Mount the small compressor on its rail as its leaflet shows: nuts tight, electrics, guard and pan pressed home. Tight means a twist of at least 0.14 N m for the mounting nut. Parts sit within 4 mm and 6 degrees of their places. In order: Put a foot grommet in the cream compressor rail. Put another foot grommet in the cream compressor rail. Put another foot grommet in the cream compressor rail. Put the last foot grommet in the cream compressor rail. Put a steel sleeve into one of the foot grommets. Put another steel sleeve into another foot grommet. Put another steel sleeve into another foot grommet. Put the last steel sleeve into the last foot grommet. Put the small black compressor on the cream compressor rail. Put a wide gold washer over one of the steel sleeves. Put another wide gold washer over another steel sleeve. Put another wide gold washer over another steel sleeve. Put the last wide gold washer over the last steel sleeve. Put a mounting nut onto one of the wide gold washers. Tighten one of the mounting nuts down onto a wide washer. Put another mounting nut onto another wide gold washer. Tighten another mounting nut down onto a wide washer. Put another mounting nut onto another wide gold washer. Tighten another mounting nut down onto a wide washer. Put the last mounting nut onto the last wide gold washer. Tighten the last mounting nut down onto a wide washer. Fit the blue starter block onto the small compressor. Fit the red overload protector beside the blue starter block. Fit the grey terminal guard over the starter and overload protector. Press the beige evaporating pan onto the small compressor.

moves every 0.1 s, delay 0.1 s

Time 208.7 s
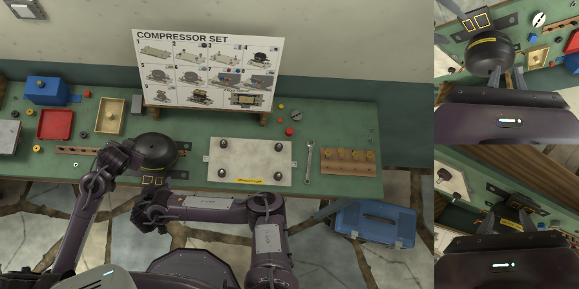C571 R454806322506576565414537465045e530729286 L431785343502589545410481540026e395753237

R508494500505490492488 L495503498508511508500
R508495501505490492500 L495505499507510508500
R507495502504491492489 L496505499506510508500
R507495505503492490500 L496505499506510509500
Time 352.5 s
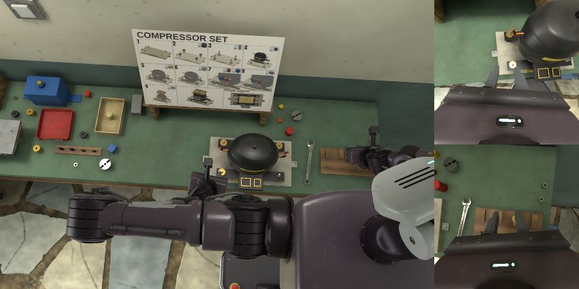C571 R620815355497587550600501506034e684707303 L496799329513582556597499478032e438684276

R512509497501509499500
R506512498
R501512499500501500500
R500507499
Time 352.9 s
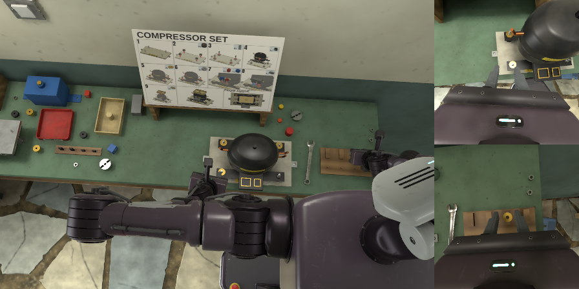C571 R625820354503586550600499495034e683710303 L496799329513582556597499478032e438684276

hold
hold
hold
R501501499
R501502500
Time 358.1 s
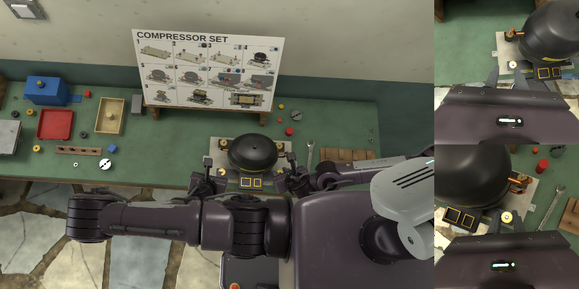C571 R553813333482587546593499538024e644730318 L496799329513582556597499478032e438684276

hold
R501499499
hold
R501501499
R501502499
R501502499
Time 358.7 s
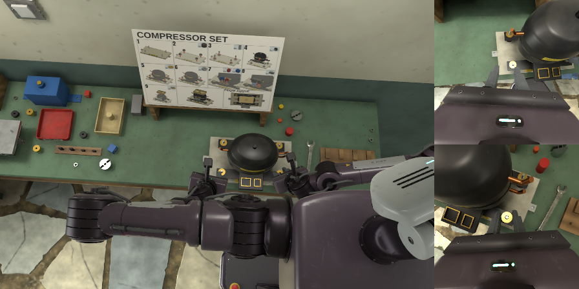C571 R553813333482587546593500538024e644729318 L496799329513582556597499478032e438684276

R501503499
R501503499
R501502499
R501501499
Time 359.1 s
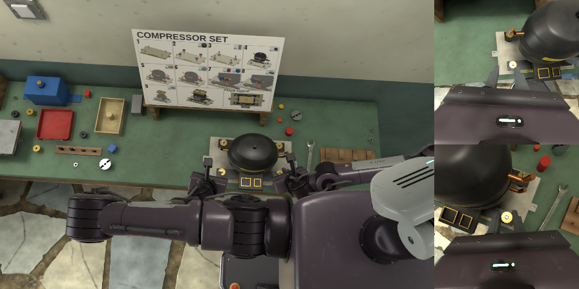C571 R553814333482587546593500538024e643729318 L496799329513582556597499478032e438684276

hold
hold
R501500499
R501501499
hold
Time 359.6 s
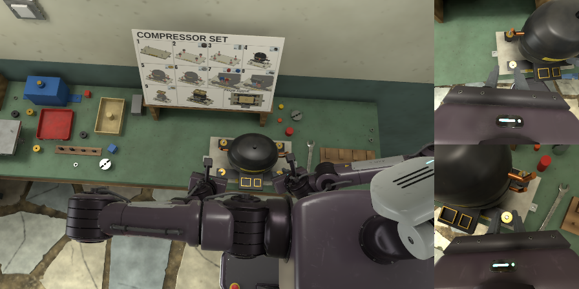C571 R553815333482587546593500538024e643729318 L496799329513582556597499478032e438684276

R501501499
R501502499
R501503499
R501503498
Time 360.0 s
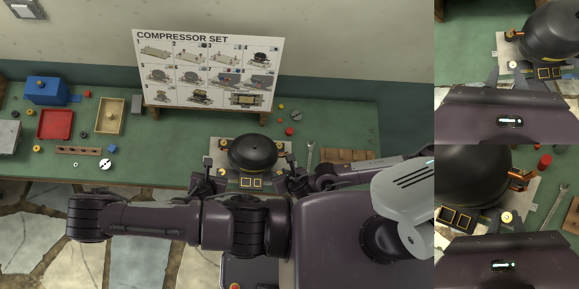C571 R553816333482587546593500538024e643729318 L496799329513582556597499478032e438684276

R501503498
R500504499
R500505499
R501505499
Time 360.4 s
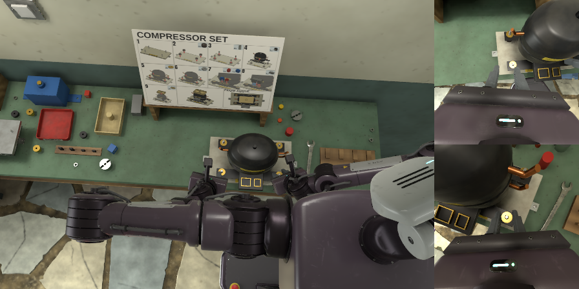C571 R552818333482587547593500538024e642730318 L496799329513582556597499478032e438684276

R501505499
hold
hold
R501501499500500500508
hold
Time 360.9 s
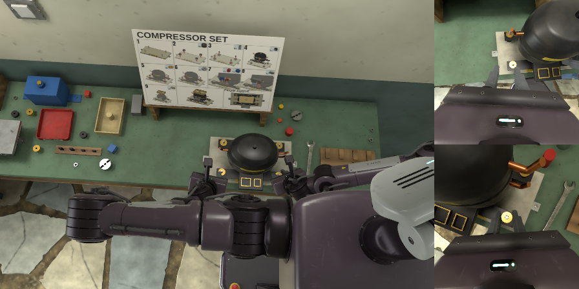C571 R552819333482586547593499538024e641729319 L496799329513582556597499478032e438684276

hold
hold
hold
hold
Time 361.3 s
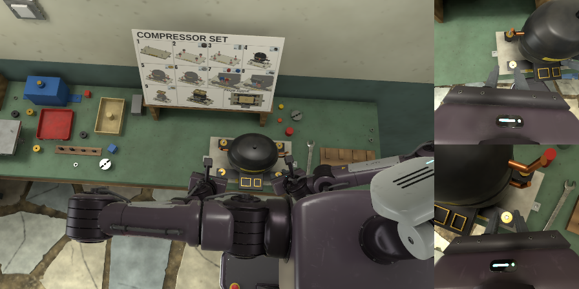C571 R552820333482587547593499538032e641730319 L496799329513582556597499478032e438684276

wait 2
R503494496
R504487492
R506481490
R510479490
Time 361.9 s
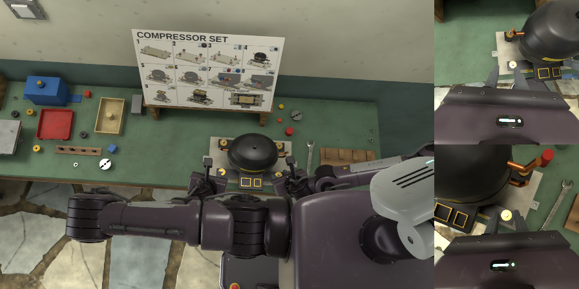C571 R553816331481587546593500538032e644729318 L496799329513582556597499478032e438684276

R523482499501501500500
R536488510501503501500
R542494516501503501500
R542498518501502501500
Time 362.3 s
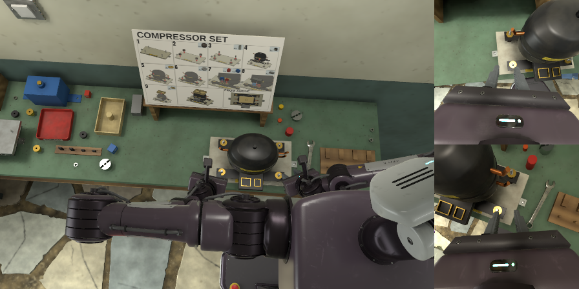C571 R565809333482586548594500535032e657721319 L496799329513582556597499478032e438684276

R542501519501502501500
R541503519502502502503
R540504519502502502500
R540505520503501502500e524484489
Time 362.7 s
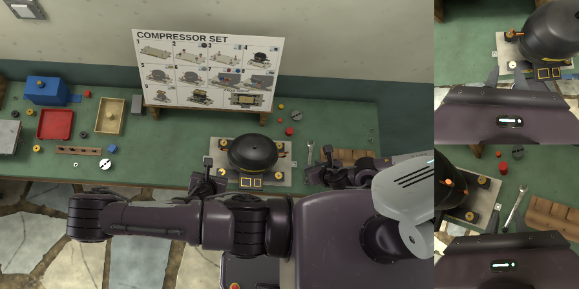C571 R583810342482585550595501532032e668710319 L496799329513582556597499478032e438684276

R541505520504501502500e528494478
R542505521504501502497e529499471
R541505520504501502497e524498474
R541505519505501501500e519498476
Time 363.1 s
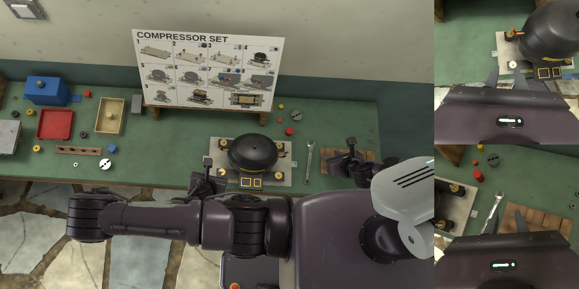C571 R601812351480581555595503531035e680707308 L496799329513582556597499478032e438684276

R541505518506500501500e516497479
R542505518506500501497
R542504519506500501500
R542503518507500501500e509499484
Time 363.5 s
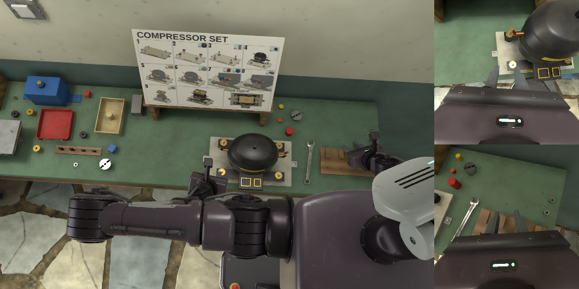C571 R620815360479576561595501531032e686705300 L496799329513582556597499478032e438684276

R543504517508500501500e507502484
R541506515507501501500
R530509512506501501507
R518514507504500501500
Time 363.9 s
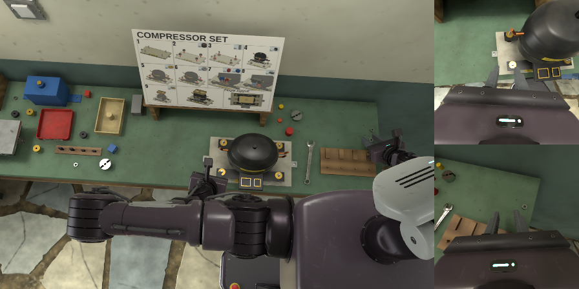C571 R638817368478569569595500530032e688707295 L496799329513582556597500478032e438684276

R508515503
R502513500500500500497
R500507499
hold
